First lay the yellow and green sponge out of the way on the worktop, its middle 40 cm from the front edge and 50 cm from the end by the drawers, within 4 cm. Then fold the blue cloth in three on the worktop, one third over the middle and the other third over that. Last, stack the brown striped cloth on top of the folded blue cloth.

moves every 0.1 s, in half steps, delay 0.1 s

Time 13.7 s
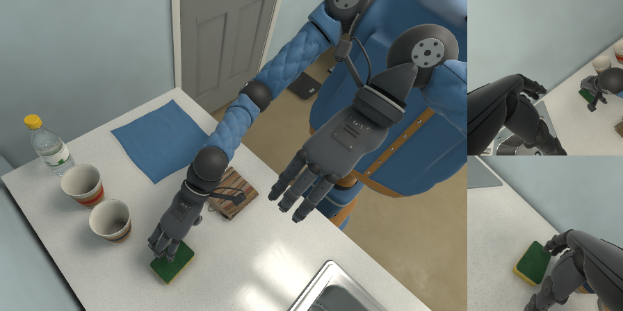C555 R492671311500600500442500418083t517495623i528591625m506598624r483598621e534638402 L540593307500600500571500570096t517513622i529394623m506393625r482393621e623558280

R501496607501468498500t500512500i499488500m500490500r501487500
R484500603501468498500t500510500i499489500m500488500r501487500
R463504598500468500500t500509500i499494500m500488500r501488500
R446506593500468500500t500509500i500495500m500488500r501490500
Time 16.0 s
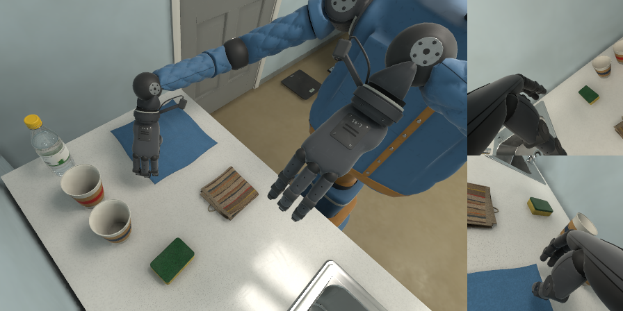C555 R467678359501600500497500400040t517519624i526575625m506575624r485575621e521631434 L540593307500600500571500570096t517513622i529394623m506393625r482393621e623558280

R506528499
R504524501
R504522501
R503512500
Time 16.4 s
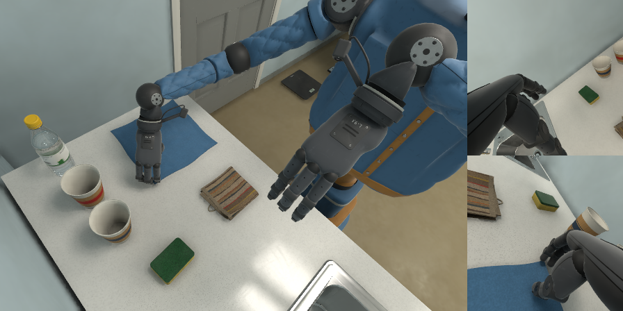C555 R467685359500600500497500400040t517519624i526575625m506575624r485575621e523633433 L540593307500600500571500570096t517513622i529394623m506393625r482393621e623558280

hold
hold
hold
Rt500505500i500495500m500496500r500495500
hold
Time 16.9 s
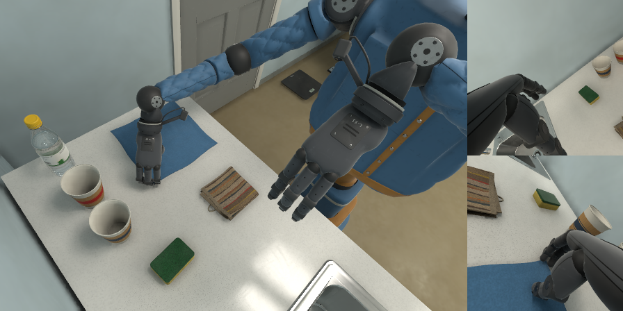C555 R467686359500600500497500400039t517519624i526574625m506574624r485574621e523633432 L540593307500600500571500570096t517513622i529394623m506393625r482393621e623558280

Rt500505500i500495500m500495500r500495500
Rt500505500i500495500m500496500r500495500
R504500501t500505500i500495500m500496500r500495500
Rt500505500i500495500m500496500r500495500
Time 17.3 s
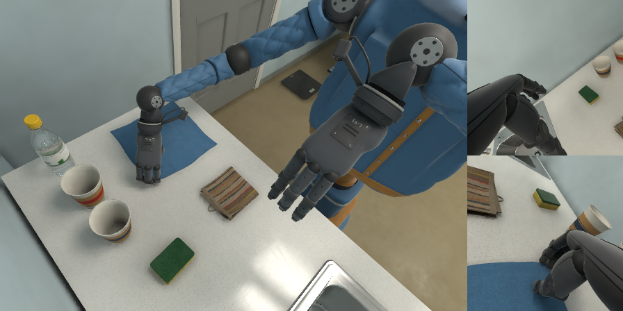C555 R467685359499600500497500400027t517524624i525567625m506567624r486566621e523633432 L540593307500600500571500570096t517513622i529394623m506393625r482393621e623558280

Rt500505500i500495500m500496500r500495500
Rt500506500i500495500m500496500r500495500
Rt500506500i500495500m500496500r500495500
Rt500506500i500495500m500496500r500495500
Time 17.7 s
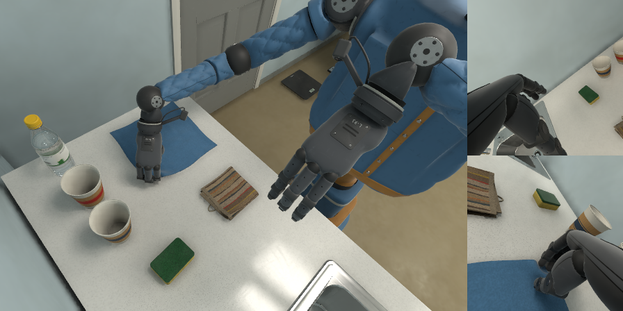C555 R467685359499600500497500400018t516528624i525561625m506563624r486561621e523633432 L540593307500600500571500570096t517513622i529394623m506393625r482393621e623558280

Rt501507499i500495500m500496500r500495500
Rt501507499i499495500m500496500r500495500
Rt501506500i499495500m500496501r500495500
Rt500505500i499494500m500496500r500495500
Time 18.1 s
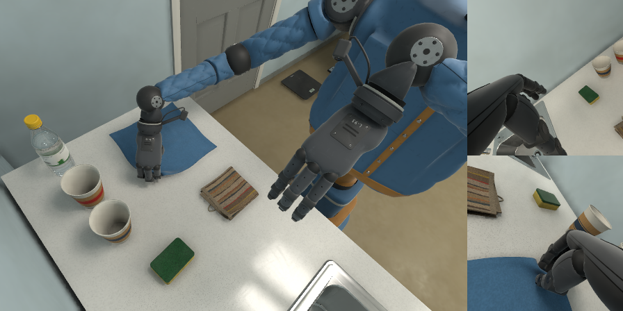C555 R467685359499600500497500400005t517535624i524555625m506557625r487554621e523633432 L540593307500600500571500570096t517513622i529394623m506393625r482393621e623558280

Rt500505500i499494500m500495500r500495500
Rt500506500i499493499m500495500r500495500
R503502502t500507499m500495500r500496500
Rt500502499i500496499m500494500
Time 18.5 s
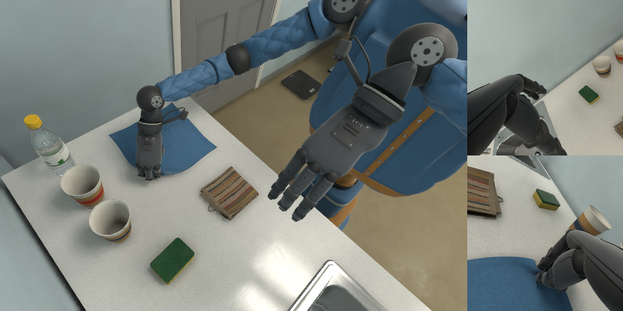C555 R467685359499600500497500400001t516536625i524553626m506553625r487549621e523633432 L540593307500600500571500570096t517513622i529394623m506393625r482393621e623558280

Rt500506499m500498500
Rt502517494i499489496m500497497
Rt503529489i499483493m500494496
Rt505536483i498478490m500491494
hold
R504500501
hold
Rm500490495
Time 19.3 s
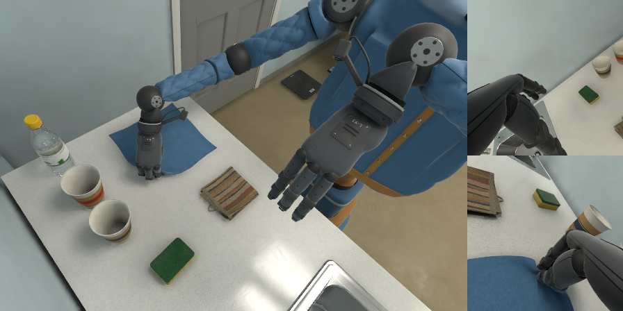C555 R467685359499600500497500400000t516538624i524552626m506552625r487548621e523633432 L540593307500600500571500570096t517513622i529394623m506393625r482393621e623558280

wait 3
R502476507
R501454518
R499448534
R502456550
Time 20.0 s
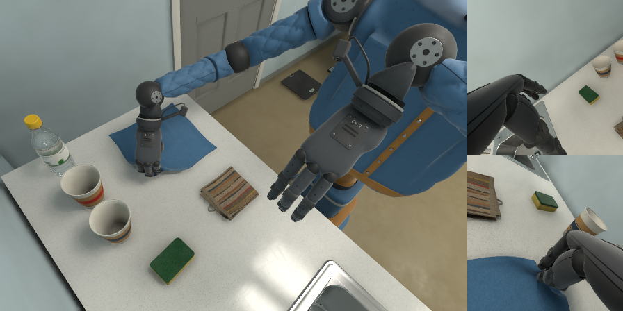C555 R467679363499600500497500400000t515538624i524552626m506552625r487548621e522631437 L540593307500600500571500570096t517513622i529394623m506393625r482393621e623558280

R502464560
R507476563
R522488560
R540500553
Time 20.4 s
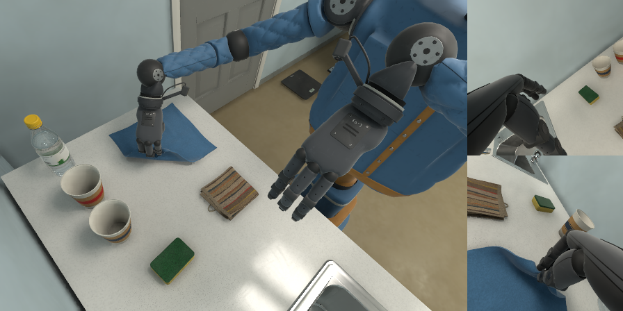C555 R468674376499600500497500400000t515538624i524552625m506552625r487548621e524629450 L540593307500600500571500570096t517513622i529394623m506393625r482393621e623558280

R554508539
R563510523
R566512503
R561514484
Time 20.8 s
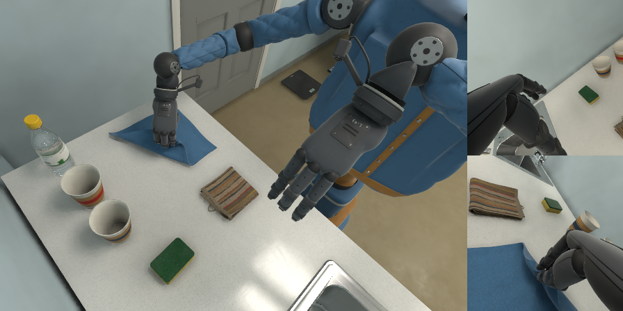C555 R481676382499600500497500400000t515538624i524552625m506552625r487548621e530630462 L540593307500600500571500570096t517513622i529394623m506393625r482393621e623558280

R543514460
R521514446
R505508448
R496504462
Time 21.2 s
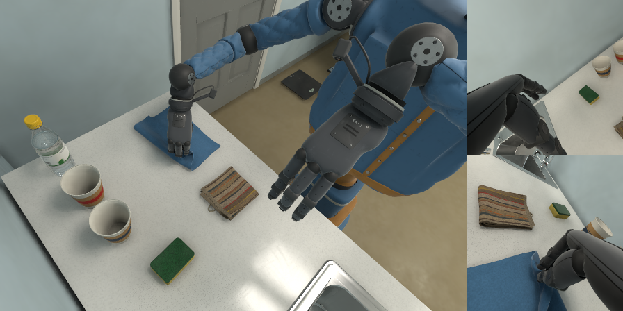C555 R486680373500600500497500400000t515538624i524552625m506552625r487548621e531634456 L540593307500600500571500570096t517513622i529394623m506393625r482393621e623558280

R497500480
hold
R503496502
hold
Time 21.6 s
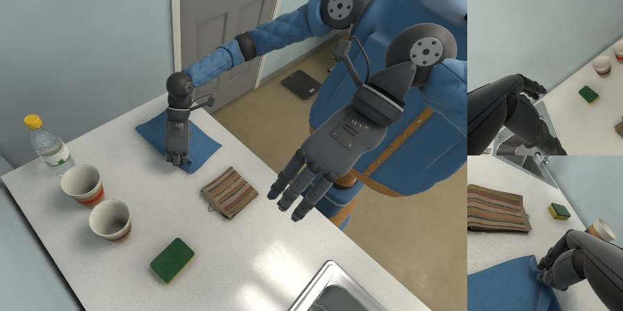C555 R485680369500600500497500400000t515538624i524552625m506552625r487548621e530635454 L540593307500600500571500570096t517513622i529394623m506393625r482393621e623558280

hold
hold
hold
R503496500
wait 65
Rt506532485i498481491m500491495r500501500
Rt505517493i500495498m500500498r499508501
Rt503494499i501514501m500514500r498521501
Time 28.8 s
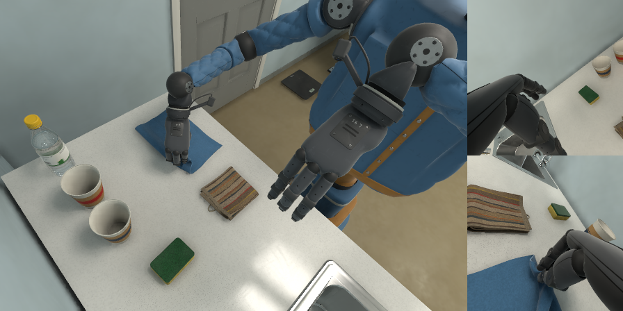C555 R485680369500600500497500400000t514538624i524552625m506553625r487548621e530635454 L540593307500600500571500570096t517513622i529394623m506393625r482393621e623558280

Rt502480500i502521499m500519500r498524500
Rt502477500i502520499m500516500r499516499
Ri501514499m500511500r499509499
Rt500494500i501505500m500505500
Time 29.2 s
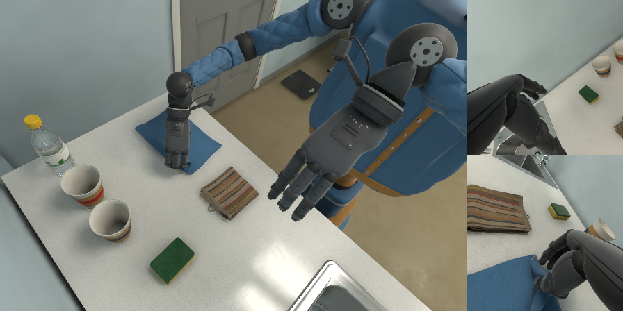C555 R485680369500600500497500400035t517521623i526572625m506572624r485572621e530635454 L540593307500600500571500570096t517513622i529394623m506393625r482393621e623558280

Rt500499500m500502500
Rr500501500
Rt500501500
hold
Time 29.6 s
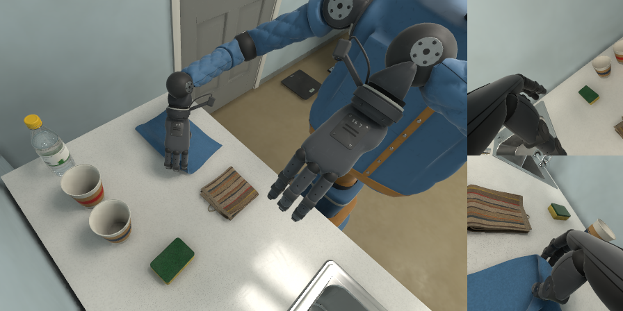C555 R485680369500600500497500400040t517518623i526575625m506575625r485575621e530635454 L540593307500600500571500570096t517513622i529394623m506393625r482393621e623558280

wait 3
R503494500500504500500
R503488500500512500500
R503480502500522500500
R505474504499530502500
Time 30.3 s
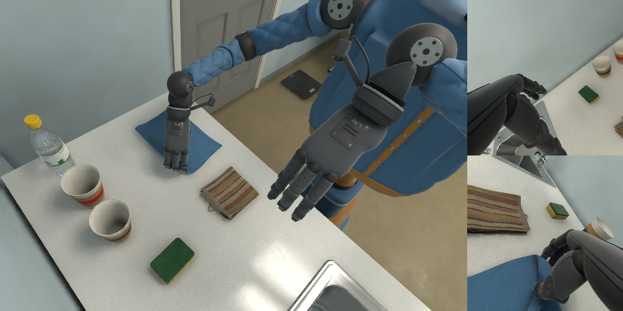C555 R485678369500600500488500401040t517518623i526575625m506575625r485575621e531635455 L540593307500600500571500570096t517513622i529394623m506393625r482393621e623558280

R508472503499534502500
R512478507500534500500
R514484511500534500500
R517488513500534500500
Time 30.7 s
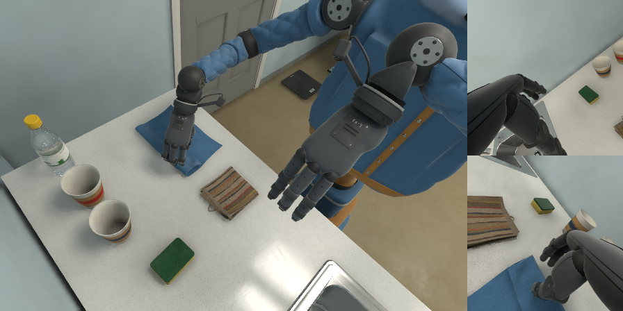C555 R486674371499600500466500406040t517518623i526575625m506575625r485575621e534636459 L540593307500600500571500570096t517513622i529394623m506393625r482393621e623558280

R521492516500536500500
R522494517500536500500
R524498518500534500500
R525500520500534500500
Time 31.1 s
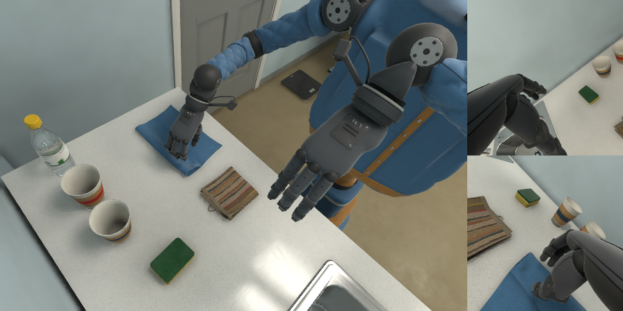C555 R491673375499600500440499420040t517518623i526575625m506575625r485575621e540639463 L540593307500600500571500570096t517513622i529394623m506393625r482393621e623558280

R525500520500534500500
R524498521502534501500
R524498521502536501500
R524500521500536500500
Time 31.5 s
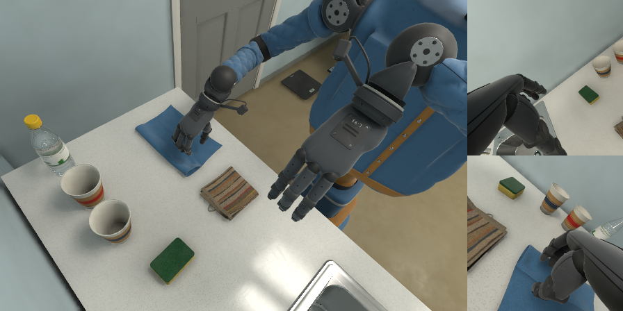C555 R496673379499600500420499440040t517518623i526575625m506575625r485575621e548644464 L540593307500600500571500570096t517513622i529394623m506393625r482393621e623558280

R524500521500534500500
R527500521500534500500
R527500521500536500500
R525498520502534501500
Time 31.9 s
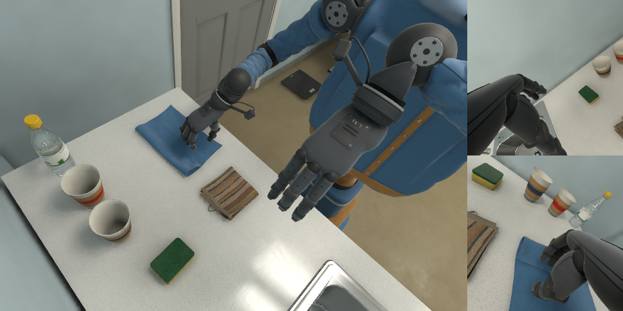C555 R501674384499600499407499463040t517518623i526575625m506575625r485575621e556649462 L540593307500600500571500570096t517513622i529394623m506393625r482393621e623558280

R525498520502534501500
R523500520500532500500
R521500516500528500500
R517500513500522500500
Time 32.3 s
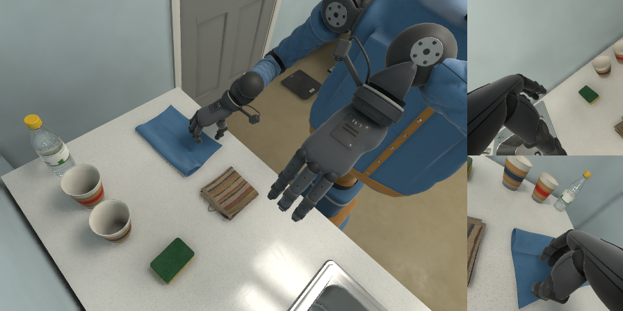C555 R505674388499600499401498487040t517518623i526575625m506575625r485575621e562653459 L540593307500600500571500570096t517513622i529394623m506393625r482393621e623558280

R513498510500514500500
R506498505502506501500
hold
hold
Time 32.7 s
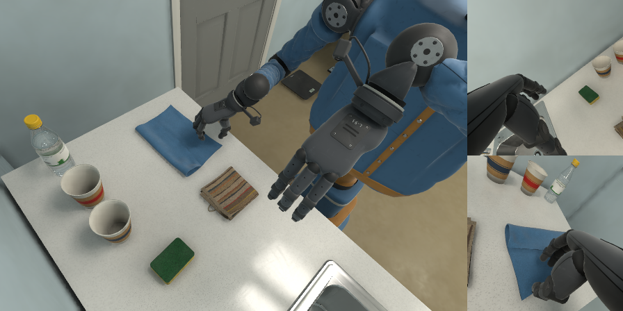C555 R506675390498600500400498493040t517518623i526575625m506575625r485575621e564654458 L540593307500600500571500570096t517513622i529394623m506393625r482393621e623558280

R503496500500500500500
R503502500
R503520502500498500500
R505536504500496500500
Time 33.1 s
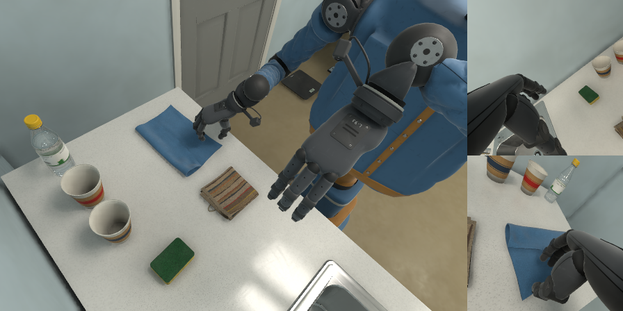C555 R506677390498600500400498493040t517518623i526575625m506575625r485575621e565654459 L540593307500600500571500570096t517513622i529394623m506393625r482393621e623558280

R503534502
R503530500
R503526500
R504520501
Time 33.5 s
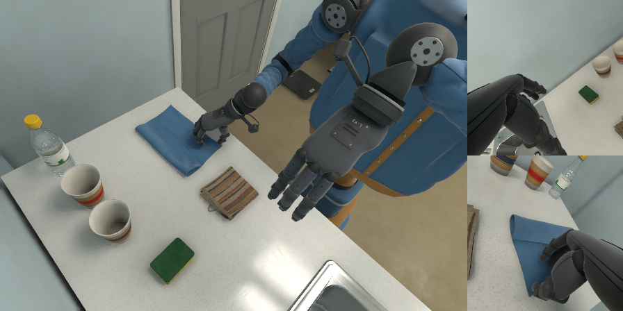C555 R507684390499600500400499492040t517518623i526575625m506575625r485575621e568654460 L540593307500600500571500570096t517513622i529394623m506393625r482393621e623558280

R504510501
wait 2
Ri500498499m500499500r500499500
Rt500504500i499494500m500495500r500495500
Ri500495500
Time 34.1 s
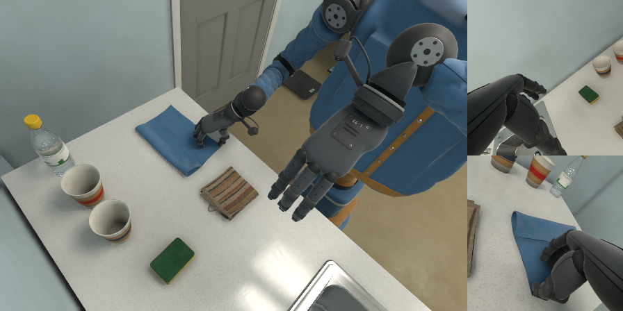C555 R507685390498600500400498492038t517519623i526573624m506574624r485573621e569654461 L540593307500600500571500570096t517513622i529394623m506393625r482393621e623558280

Rt500504500i500496500m500495500r500495500
R502502501t500504500i500495500m500495500r500495500
Ri500495500m500495500r500495500
Rt500504500i500495500m500495500r500495500
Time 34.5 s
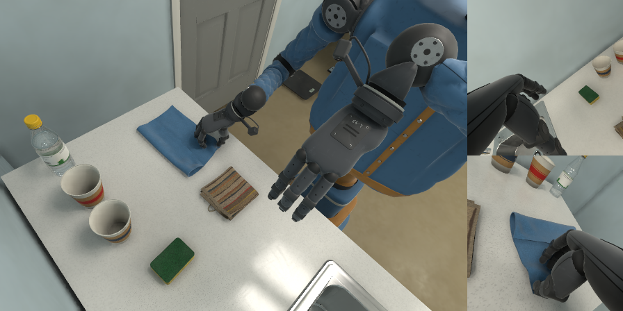C555 R507685390498600500400498492029t516522623i525568625m506568624r486568621e569654461 L540593307500600500571500570096t517513622i529394623m506393625r482393621e623558280

Rt500504500i499495500m500495500r500495500
Rt500504500i499495500m500495500r500495500
Rt500504500i499494500m500495500r500495500
Rt500505500i499494500m500495500r500495500
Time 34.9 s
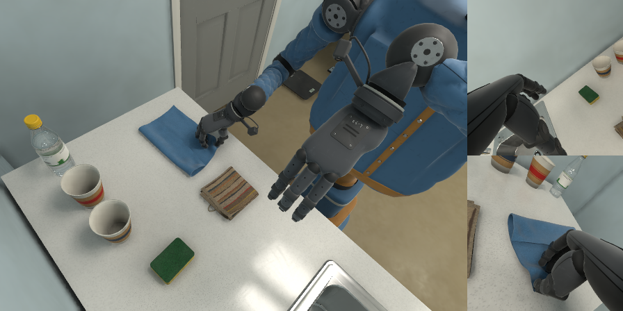C555 R506685390498600500400498492020t516526623i525562625m506562624r486561621e569654461 L540593307500600500571500570096t517513622i529394623m506393625r482393621e623558280

Rt500505500i499494500m500495500r500495500
Rt501505500i499494500m500495500r500495500
Rt501505500i499494499m500495500r500495500
Rt500505500i499493499m500495500r500495500
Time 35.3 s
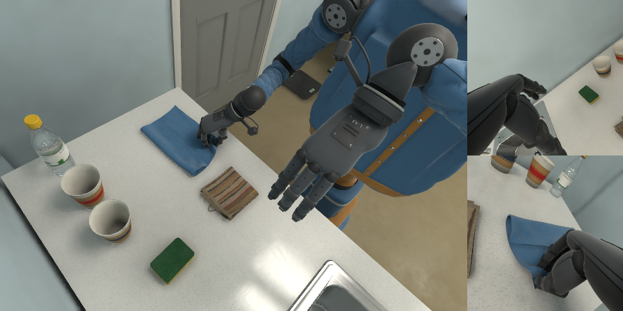C555 R506685390498600499400498492008t517531623i524555625m506556624r487555621e569654461 L540593307500600500571500570096t517513622i529394623m506393625r482393621e623558280

R504500501t500505500i499494499m500495500r500495500
Rt500505500i500495499m500495500r500495500
R503502502t500506500m500495500
Rt500505499i500497499m500499499
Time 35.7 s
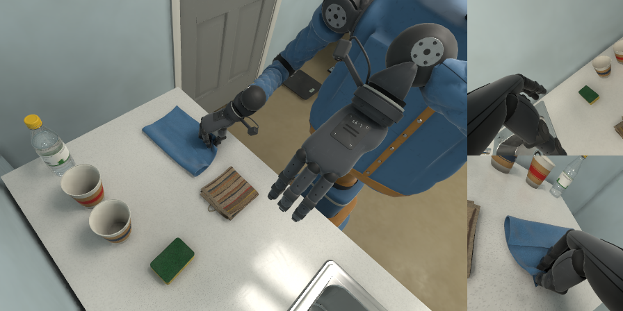C555 R506685390498600499400498492000t517534625i524552625m506550625r487548621e569654461 L540593307500600500571500570096t517513622i529394623m506393625r482393621e623558280

Rt502517494i499490496m500495497
Rt503529488i499483493m500492495
Rt504534485i498479491m500489495
Rt505533485m500490495
hold
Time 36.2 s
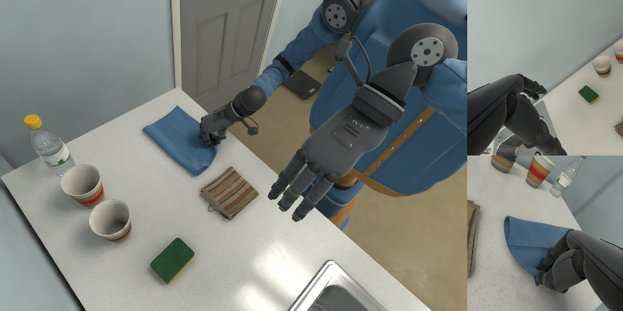C555 R506685390498600500400498492000t516536624i524550625m506549625r487548621e569654461 L540593307500600500571500570096t517513622i529394623m506393625r482393621e623558280

R504504501t505534485m500490495
hold
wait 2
R493476502i498480490
R480456503
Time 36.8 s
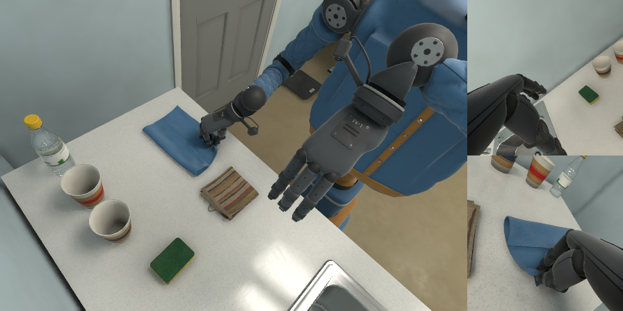C555 R505682390498600500400498492000t516536624i524550625m506550625r487548621e568654460 L540593307500600500571500570096t517513622i529394623m506393625r482393621e623558280

R462450504
R449454504
R439462504
R434470500
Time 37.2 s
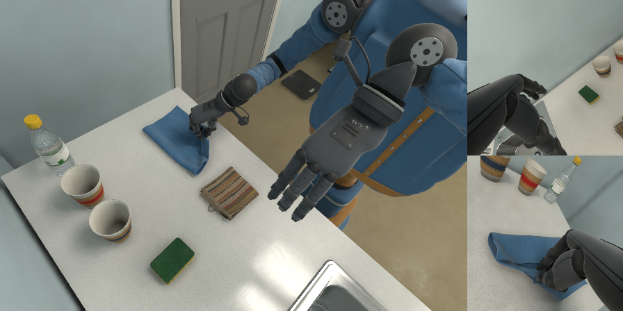C555 R493674391499600500400499492000t516537624i524551625m506550625r487548621e558652457 L540593307500600500571500570096t517513622i529394623m506393625r482393621e623558280

R436478488
R438484475
R444494462
R451500449
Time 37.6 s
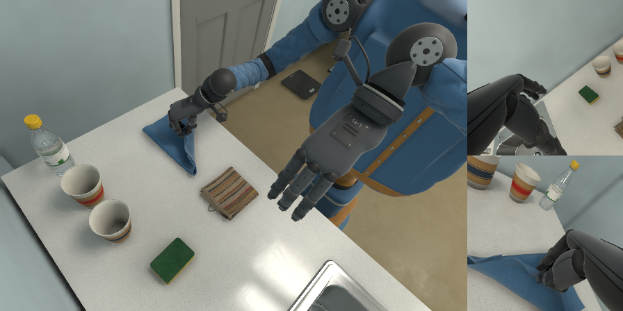C555 R481672385499600500400499492000t516537624i524551625m506550625r487548621e548650449 L540593307500600500571500570096t517513622i529394623m506393625r482393621e623558280

R461504442
R473508436e471494442
R490516434
R506518436
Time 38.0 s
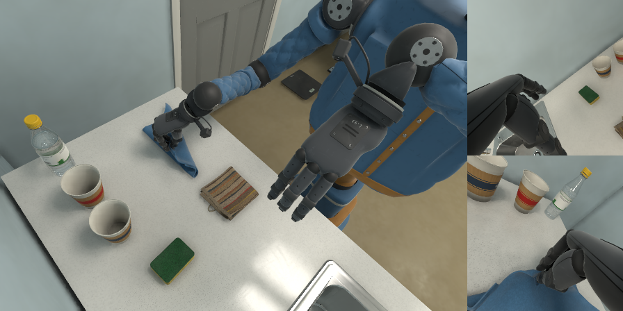C555 R474676370499600500400499492000t516537624i524551625m506550625r487548621e542649436 L540593307500600500571500570096t517513622i529394623m506393625r482393621e623558280

R530522445
R550522458
R564518479
R569510495
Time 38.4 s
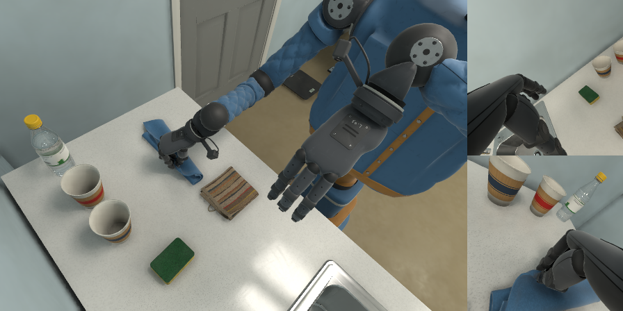C555 R483680363498600500400498492000t516537624i524551625m506550625r487548621e547653431 L540593307500600500571500570096t517513622i529394623m506393625r482393621e623558280

R560504504
R545500504
R526500502
hold
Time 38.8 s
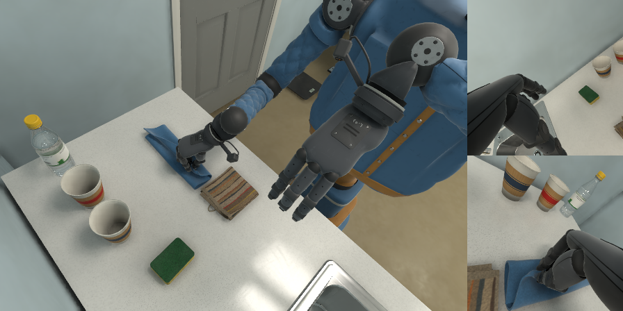C555 R493681363498600500400498492000t516537624i524551625m506550625r487548621e553655433 L540593307500600500571500570096t517513622i529394623m506393625r482393621e623558280

hold
hold
hold
hold
hold
hold
hold
hold
hold
hold
hold
hold
hold
hold
hold
hold
hold
Rm500489494
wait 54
Rt505532485i498480490
Rt504521491i499490495m500498497r499507501
Rt502498498i501510500m500511500r499516501
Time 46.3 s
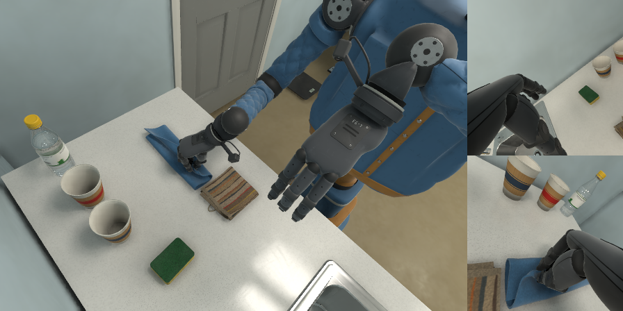C555 R493681363498600500400498492000t516537623i524552625m506552625r487552622e553655433 L540593307500600500571500570096t517513622i529394623m506393625r482393621e623558280

Rt501480500i502521500m500523501r497528501
Rt501477501i502525500m500525500r498520500
Ri502518499m500517499r499509499
Rt500493500i501508499m500507499r500505499
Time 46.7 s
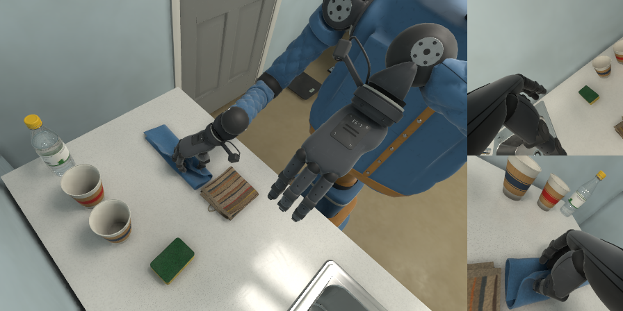C555 R493681363498600500400498492042t517517624i526575625m506576625r485574622e553655433 L540593307500600500571500570096t517513622i529394623m506393625r482393621e623558280

Rt500499500i500502500
hold
hold
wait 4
R503494500500498500500
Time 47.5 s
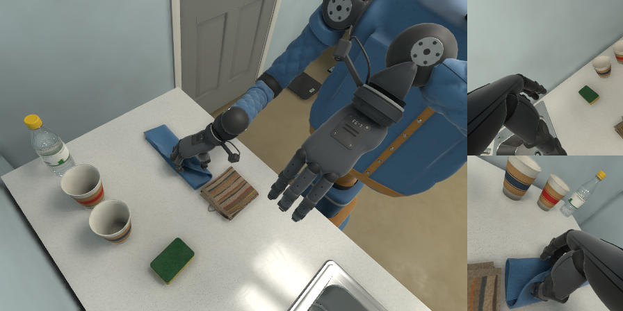C555 R493681363498600500400498492045t517516624i526577625m506577624r485577621e553655433 L540593307500600500571500570096t517513622i529394623m506393625r482393621e623558280

R501478498499490502500
R502460497498484503500
R512448494499478504500
R527448488498472506500e481490515
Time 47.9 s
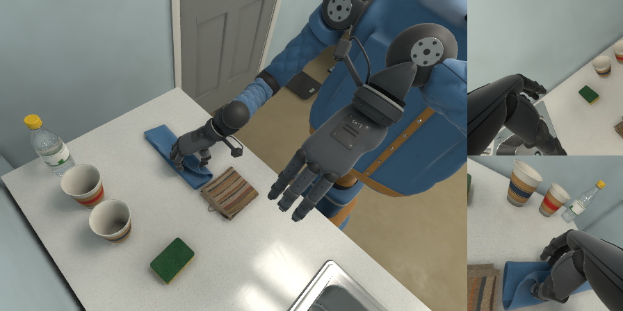C555 R493674362497600499402496481045t517516624i526577625m506577624r485578621e550654435 L540593307500600500571500570096t517513622i529394623m506393625r482393621e623558280

R545458484498468506500e490492523
R562470482496466505500
R573486483495464506500
R579500485497464508500
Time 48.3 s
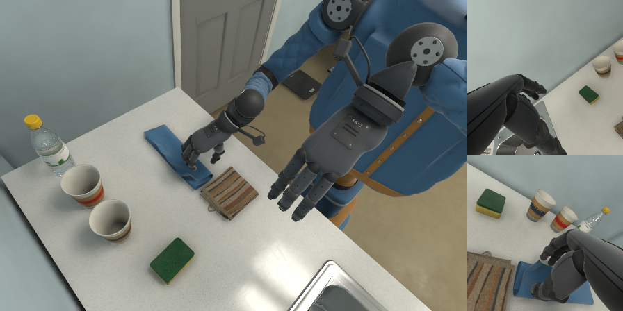C555 R505668358492600495411491456045t517516624i526577625m506577624r485578621e551653441 L540593307500600500571500570096t517513622i529394623m506393625r482393621e623558280

R583504488498466506500
R581504487496466505500
R577504486496466505500
R571504489496470505500
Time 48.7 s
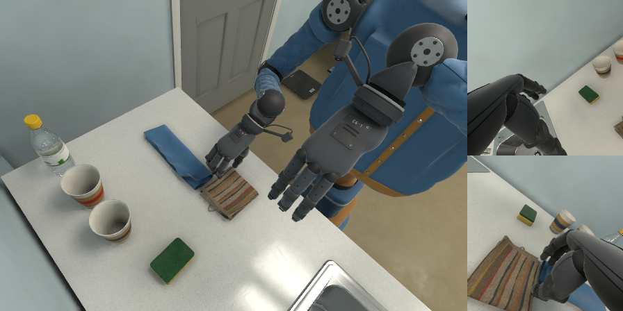C555 R524669355489599490428485433045t517516624i526577625m506577624r485578621e555654449 L540593307500600500571500570096t517513622i529394623m506393625r482393621e623558280

R556504493498476503500
R538502494498484503500
R520500497499492502500
R508498499
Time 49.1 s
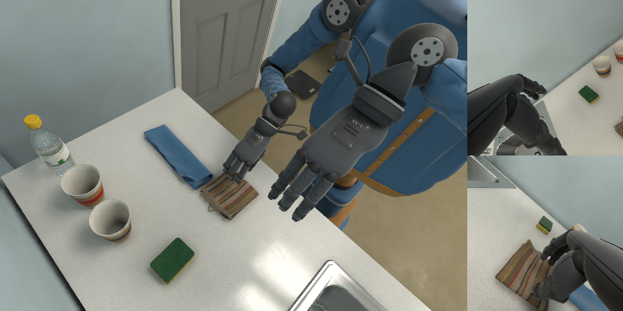C555 R531670354489599487435483426045t517516624i526577625m506577624r485578621e557654452 L540593307500600500571500570096t517513622i529394623m506393625r482393621e623558280

hold
hold
R481498508504492498500
R459500517507482498500
R443502522508474496500
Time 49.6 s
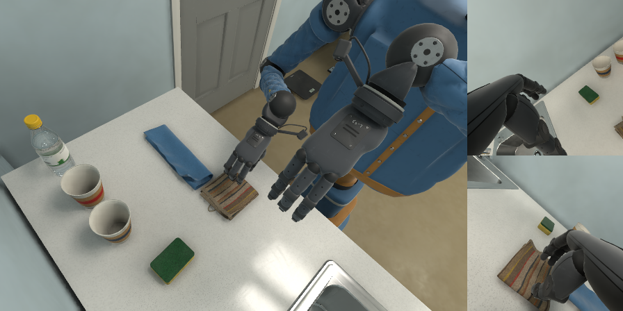C555 R527671355490599489440486421045t517516624i526577625m506577624r485578621e552651454 L541593307500600500571500570096t517513622i529394623m506393625r482393621e623558280

R436502527510470493500
R431500528512470494500
R431500528512470494500
R432502529512470494500
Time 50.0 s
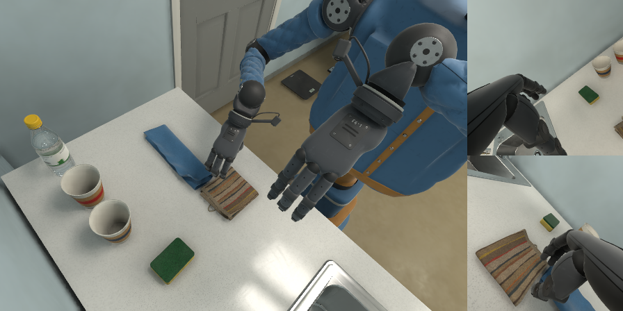C555 R514672361496600496457495410045t517516624i526577625m506577624r485578621e537638460 L540593307500600500571500570096t517513622i529394623m506393625r482393621e623558280

R434502527512470494500
R442504523509472495500
R452508516508476496500
R469522504505486496500
